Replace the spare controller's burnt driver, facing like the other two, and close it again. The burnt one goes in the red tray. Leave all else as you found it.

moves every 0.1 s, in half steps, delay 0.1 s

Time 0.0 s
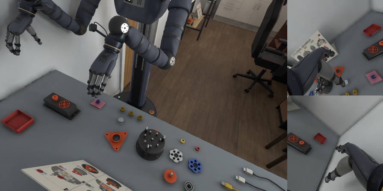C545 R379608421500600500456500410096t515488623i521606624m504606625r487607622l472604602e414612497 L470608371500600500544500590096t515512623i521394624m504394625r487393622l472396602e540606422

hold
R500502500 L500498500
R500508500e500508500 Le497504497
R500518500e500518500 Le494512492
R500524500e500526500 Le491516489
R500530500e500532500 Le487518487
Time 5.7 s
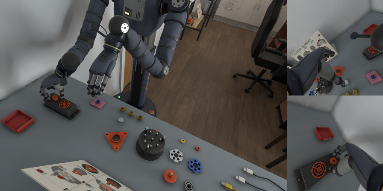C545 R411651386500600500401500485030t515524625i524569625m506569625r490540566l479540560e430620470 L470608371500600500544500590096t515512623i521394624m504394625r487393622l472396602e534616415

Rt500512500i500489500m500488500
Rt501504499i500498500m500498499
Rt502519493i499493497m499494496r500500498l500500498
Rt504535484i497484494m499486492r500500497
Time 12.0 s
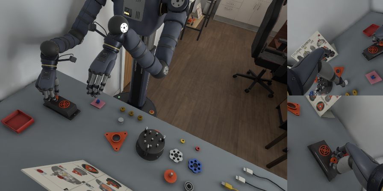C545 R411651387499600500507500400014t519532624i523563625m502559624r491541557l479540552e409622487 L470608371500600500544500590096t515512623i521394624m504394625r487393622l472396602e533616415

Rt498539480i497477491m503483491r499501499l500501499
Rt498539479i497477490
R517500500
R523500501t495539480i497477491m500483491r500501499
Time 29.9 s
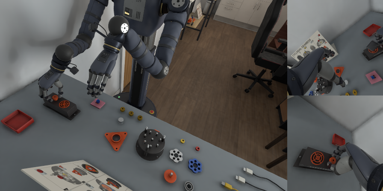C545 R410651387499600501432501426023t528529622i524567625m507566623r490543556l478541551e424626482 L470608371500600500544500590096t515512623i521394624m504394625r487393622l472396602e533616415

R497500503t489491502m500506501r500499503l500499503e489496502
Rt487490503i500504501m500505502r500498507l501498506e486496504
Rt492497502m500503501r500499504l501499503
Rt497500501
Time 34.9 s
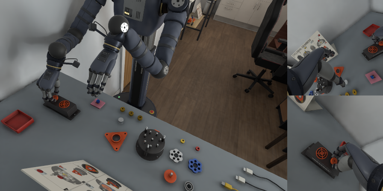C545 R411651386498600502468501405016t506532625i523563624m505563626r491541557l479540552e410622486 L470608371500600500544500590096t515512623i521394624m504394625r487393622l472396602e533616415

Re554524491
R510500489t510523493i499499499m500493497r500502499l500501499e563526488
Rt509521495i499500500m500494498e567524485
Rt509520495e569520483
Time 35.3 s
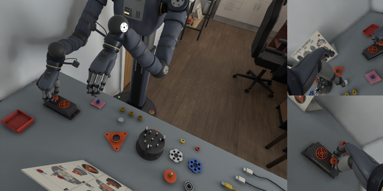C545 R411651386499600501468501405017t507531625i523563624m506563626r490543556l478542551e422627484 L470608371500600500544500590096t515512623i521394624m504394625r487393622l472396602e533616415

Rt510521495e570514482
Re549508485 L504500495
Rt510520495m500495498
Rt510519495i501500500
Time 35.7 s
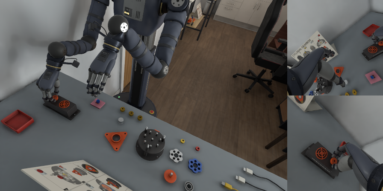C545 R411651386499600501468501405017t507531626i523564625m506563626r490543556l478542551e431629482 L470608371500600500544500590096t515512623i521394624m504394625r487393622l472396602e533616415

Rt510518496i500501500
Rm500496498
Rt510522494i499498499m500495498r500499501l500499501
R511500491498496499500t511533488i499492497m499489495r500499502l500499502
R511500491498494499500t513545479i498486495m499483492e489498502
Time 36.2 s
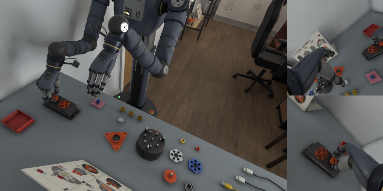C545 R411651386498600501469501405017t507532625i523564624m506563626r490542557l478541551e431629482 L470608371500600500544500590096t515512623i521394624m504394625r487393622l472396602e533616415

R511500493498490499500t514548476i498485495m499481491r499500500l501500500e479496506
R511500493498486499500e475496506
R511500493498480499500t515546477r500501498e463492509
R510498495499472497500l500500499e452488509
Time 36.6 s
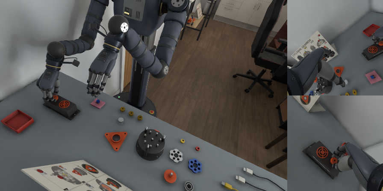C545 R411651386498600501481501402014t506534625i523563624m504563626r490543557l479541552e424628484 L470608371500600500544500590096t515512623i521394624m504394625r487393622l472396602e533616415

R510498495499466497500t516545477e448482510
R508500496499462497500e446478509 L501502498
R507500498501462498500
R505500498500462500500
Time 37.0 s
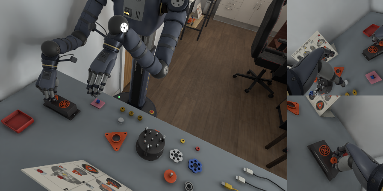C545 R411651387498600501504501400014t507535625i523564625m504563626r490543556l478541551e414624486 L470608371500600500544500590096t515512623i521394624m504394625r487393622l472396602e533616415

R504500495498462499500i498483494
R503500497499464497500
R503500497499476497500
hold
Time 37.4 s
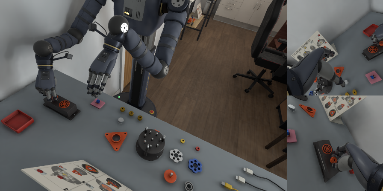C545 R410651387498600500528500404014t509534625i524564625m504562626r490543556l478541551e410621485 L470608371500600500544500590096t515512623i521394624m504394625r487393622l472396602e533616415

R505500498500498500500
hold
Rt510537483i497486495m501486493
Rt504515496i499494499m501494498
R506502496500504500500t500499500i500501500m500501500
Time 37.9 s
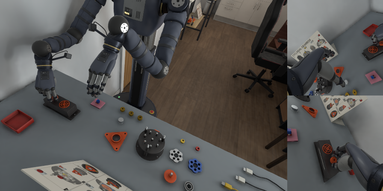C545 R410651387498600500528501404015t509533625i524565625m505563626r490543556l478541551e409621485 L470608371500600500544500590096t515512623i521394624m504394625r487393622l472396602e533616415

R505502498500510500500t500498500i500502500m499502500
R504500499500514500500t500498500i500504500m499503500
R503488499500522500500t501498500i500505500m499504500
R503474499500530500500t505487498i500511500m501510499r500499502l501498502
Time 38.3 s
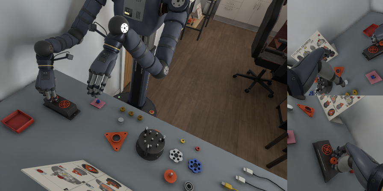C545 R411650386498600500517501401022t507530625i524568625m503566626r490543556l478541551e411622486 L470609371500600500544500590096t515512623i521394624m504394625r487393622l472396602e533616415

R504460501500542500500t508485498i500510500m502509499r500498506l501498505
R506452502500552500500t507489498i500506500m502505499r500499505l500499504
R507446504500558500500t503498500i500499500m502501500r500499503l500499503e505494485
R511446506500562500500i500496500r500498503l500500502e492484480
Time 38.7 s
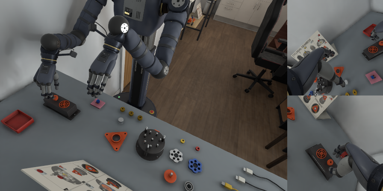C545 R412640387499600501480500402043t515517624i524577625m506573625r490541561l478539555e414623484 L470608371500600500544500590096t515512623i521394624m504394625r487393622l472396602e533616415

R511450506500558500500t500503500r500498504e487476476
R513458505502548501500t500502500l500500502e486474474
R509474503502528501500e489480482
Rr500501501l500500502e496492492
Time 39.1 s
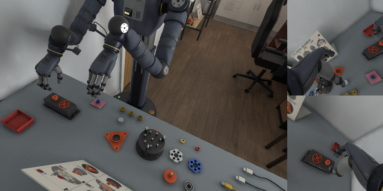C545 R415631388499600501447500415038t515520624i524573625m506573625r490539565l478539558e411618479 L470608371500600500544500590096t515512623i521394624m504394625r487393622l472396602e533616415

Rr500501501
R498500499500500500500l501500502
R500500500
R503500499 L503500499
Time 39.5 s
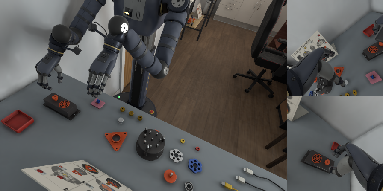C545 R414631388499600501447500415038t515520624i524573625m506573625r490540566l479539560e411618479 L470608371500600500544500590096t515512623i521394624m504394625r487393622l472396602e533616415

B492500499
B479500499
B464500499
B453500499
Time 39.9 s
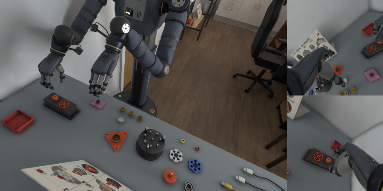C545 R419632397499600502447501415038t515520624i524573625m506573625r490540566l479539560e415618487 L474609379500600501544499590096t515512623i521394624m504394625r487393622l472396602e537616423

B446500498
L505494510 B445500498
B449500498
B458500498
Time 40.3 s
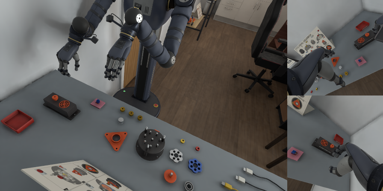C545 R429630418499600501446500416038t515520624i524573625m506573625r490540566l479539560e425618508 L484608401500600500545501589096t515512623i521394624m504394625r487393622l472396602e547616444

B471500499
B486500500
B497500504
B501500513
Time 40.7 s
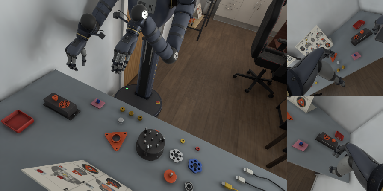C545 R432631425499600501447500416038t515520624i524573625m506573625r490540566l479539560e429618515 L487608407500600500545501590096t515512623i521394624m504394625r487393622l472396602e551616451

B501500525
L504498499 B500500535
R508496503 B500500544
B500500553
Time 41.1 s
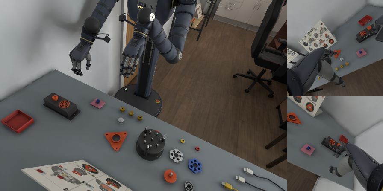C545 R448631414499600501457500410038t515520624i524573625m506573625r490540566l479539560e433618506 L505608403500600500533500594096t515512623i521394624m504394625r487393622l472396602e560616454

L503502499 B500500560
B500500566
R503500499 B500500572
B500500576
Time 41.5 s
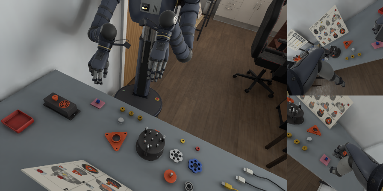C545 R473631401499600501474501403038t515520624i524573625m506573625r490540566l479539560e443618488 L531609401500600500516500599096t515512623i521394624m504394625r487393622l472396602e579616463

B500500577
B500500577
B500500577
B500500575
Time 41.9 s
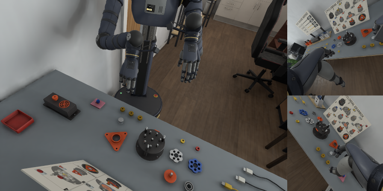C545 R514631393498600500500500400038t515520624i524573625m506573625r490540566l479539560e460618470 L570609408500600500489500599096t515512623i521394624m504394625r487393622l472396602e598616478

B500500571
B500500566
B500500559
B500500551
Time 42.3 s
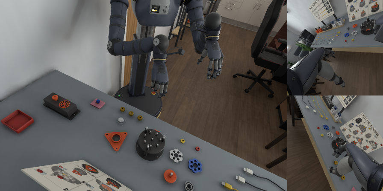C545 R542631393498600500518500402038t515520624i524573625m506573625r490540566l479539560e478618458 L595609418500600500472500596096t515512623i521394624m504394625r487393622l472396602e611616494

R496500499 B500500542
B500500533
L496498499 B500500522
R497500501 B500500512
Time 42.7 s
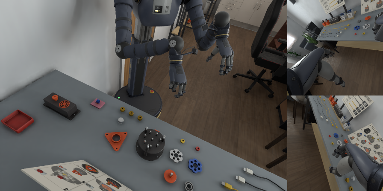C545 R558631396498600500528500404038t515520624i524573625m506573625r490540566l479539560e488618454 L608608426500600500462500593096t515512623i521394624m504394625r487393622l472396602e616616503

R494500500 L496500499 B504500503
B514500500
B528500499
B541500499
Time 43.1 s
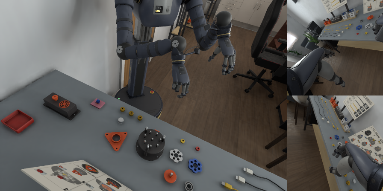C545 R560630391499600499529500404038t515520624i524573625m506573625r490540566l479539560e490618448 L610608422500600499461501592096t515512623i521394624m504394625r487393622l472396602e619616498

B551500499
R504504493 B556500500
B557500500
B553500500
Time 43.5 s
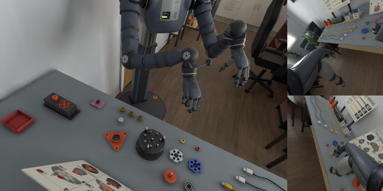C545 R570631368498600500529501404038t515520624i524573625m506573625r490540566l479539560e499618426 L620609398500600500462500592096t515512623i521394624m504394625r487393622l472396602e628616476

B546500500
B535500500
B522500500
hold
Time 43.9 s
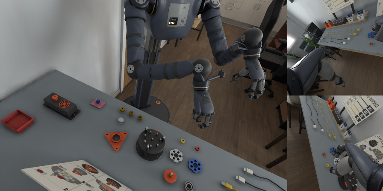C545 R577632352498600500529501404038t515520624i524573625m506573625r490540566l479539560e505618411 L626609383500600500462499592096t515512623i521394624m504394625r487393622l472396602e634616461

hold
R477494505 B500500500
R458498494
R438504483
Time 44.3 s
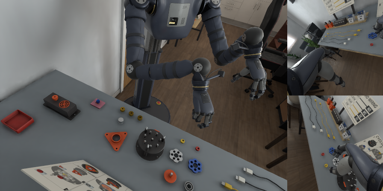C545 R572631353498600499529500404038t515520624i524573625m506573625r490540566l479539560e502618411 L626608384500600500462500592096t515512623i521394624m504394625r487393622l472396602e634616461

R424502482
R410498486
R400496489
R396498488
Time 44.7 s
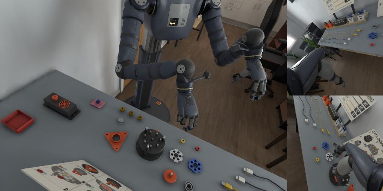C545 R553631349498600500529500404038t515520624i524573625m506573625r490540566l479539560e487619413 L626608384500600500462500592096t515512623i521394624m504394625r487393622l472396602e634616461

R397500486
R398502488502508501500
R396500494500518500500
R396498500500520500500
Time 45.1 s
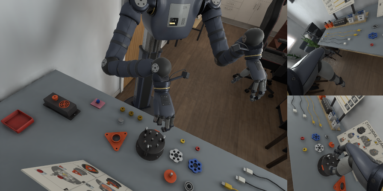C545 R530631346499600500523500403038t515520624i524573625m506573625r490540566l479539560e471619418 L626609384500600500462500592096t515512623i521394624m504394625r487393622l472396602e634616461

R397500505500520500500
R396502507500520500500
R397502511500520500500e433486541
R397502516500520500500
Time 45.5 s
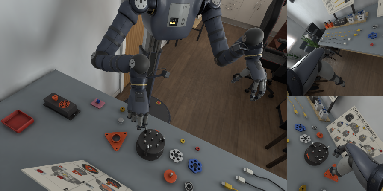C545 R504631348499600500506500400038t515520624i524573625m506573625r490540566l479539560e456617427 L626609384500600500462500592096t515512623i521394624m504394625r487393622l472396602e634616461

R398502520499520502500
R399504524501520503500
R402504528502520501500
R402504532500520500500
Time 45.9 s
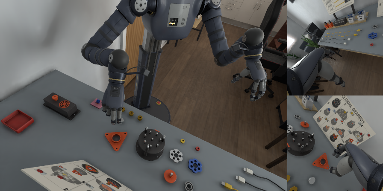C545 R484632353499600500492500400038t515520624i524573625m506573625r490540566l479539560e444614439 L626608384500600500462500592096t515512623i521394624m504394625r487393622l472396602e634616461

R403504537500520500500
R404506539500522500500
R407506542500522500500
R408504547501520503500
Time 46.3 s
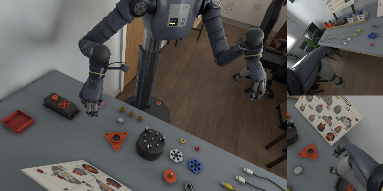C545 R460633362500600499474500403038t515520624i524573625m506573625r490540566l479539560e438614454 L626608384500600500462500592096t515512623i521394624m504394625r487393622l472396602e634616461

R408506547501520503500
R408506547500520500500
R407508549500520500500
R407508549502520501500
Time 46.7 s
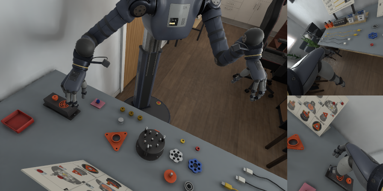C545 R442634371500600499462499408038t515520624i524573625m506573625r490540566l479539560e438616468 L626608384500600500462500592096t515512623i521394624m504394625r487393622l472396602e634616461

R408506547502520501500
R412506546500520500500
R416506543499518502500
R426504538499516502500
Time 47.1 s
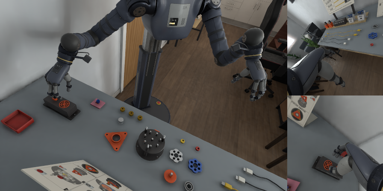C545 R422635381500600499449500414038t515520624i524573625m506573625r490540566l479539560e439616477 L626608384500600500462500592096t515512623i521394624m504394625r487393622l472396602e634616461

R438504532500514500500
R454502524502508501500
R466502518
R482502511
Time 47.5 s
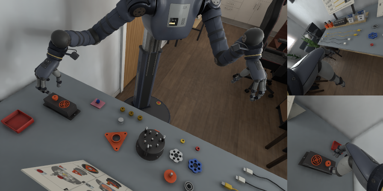C545 R411636387500600500443500418038t515520624i524573625m506573625r490540566l479539560e439616481 L626608384500600500462500592096t515512623i521394624m504394625r487393622l472396602e634616461

hold
R500498500
hold
hold
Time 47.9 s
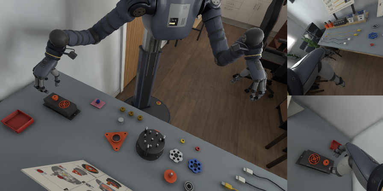C545 R410636387500600500443500418038t515520624i524573625m506573625r490540566l479539560e439616481 L626608384500600500462500592096t515512623i521394624m504394625r487393622l472396602e634616461

R500500500
R501508498500506500500
R503522499500514500500
R503534497498520499500
R504540495498524499500e516516495
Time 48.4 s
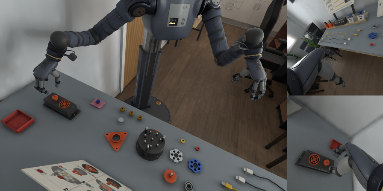C545 R410639387500600500438500422038t515520624i524573625m506573625r490540566l479539560e441618481 L626608384500600500462500592096t515512623i521394624m504394625r487393622l472396602e634616461

R503542497500524500500
R501538498500522500500
R501532498500516500500
R502524501
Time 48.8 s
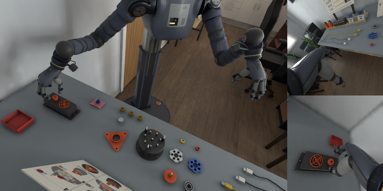C545 R411648386500600499425500434038t515520624i524573625m506573625r490540566l479539560e445622479 L626608384500600500462500592096t515512623i521394624m504394625r487393622l472396602e634616461

R501516503
hold
hold
R500500500
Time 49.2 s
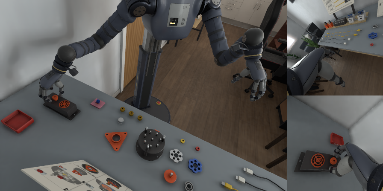C545 R411651386500600499424500435038t515520624i524573625m506573625r490540566l479539560e446622479 L626608384500600500462500592096t515512623i521394624m504394625r487393622l472396602e634616461

hold
Rt500504500i500496500m500496500
R501500498
R512500485t500504500i500496500m500496500
R532498462t501509499i499497500m500496499r500500499l500500499
R520498460t500501500i500499500m500499500r499500500l500500499
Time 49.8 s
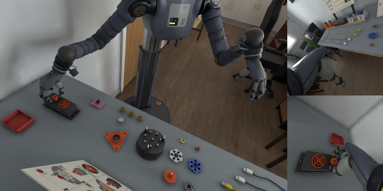C545 R413651384500600499424500435030t515524624i524569625m506569625r490540566l479539560e446623476 L626608384500600500462500592096t515512623i521394624m504394625r487393622l472396602e634616461

R482500479t501508498i499496499m500495498r500500499
R453500507t499497501i500501501m500501501r500500501l500500501
R447498539i500501501
R462498557m500503501
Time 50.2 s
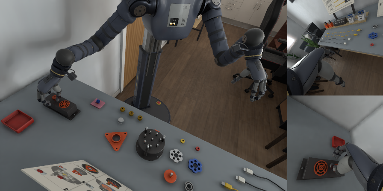C545 R408650382501600499424500434026t527527624i523568626m506568625r490540566l479539560e444621475 L626609384500600500461500592096t515512623i521394624m504394625r487393622l472396602e634616461

R481502568t491497501
R503502560t486501500 L497496503
R534502531t492503499e514504532 L493496502
R553500493t496502499 L498500499
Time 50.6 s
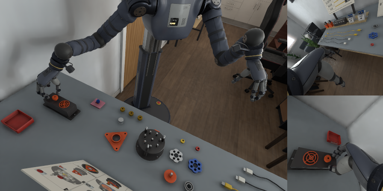C545 R407651393500600499424499435031t517523625i524569626m506569625r490540566l479539560e447622485 L625608384500600500462500592096t515512623i521394624m504394625r487393622l472396602e634616460

R557500458t499502499 L505504498
R547500438t501501500i501497499
R530502432i502487498 L507502498
R501500448m501491498 L508502501
